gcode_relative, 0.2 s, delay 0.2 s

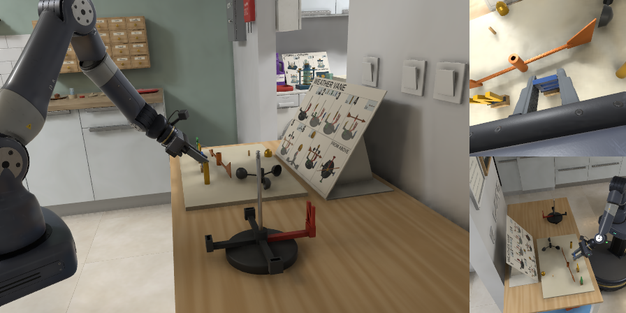R 615 81 51, 65 -37 -66, -50 -87 -1, 30. Base. Camera -5 -823 399, 61 74 -30, 76 -65 -5

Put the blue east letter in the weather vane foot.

G91 G1 X-0.9 Y-0.6 Z1.1 A0.0 B0.0 C0.0 S0.5
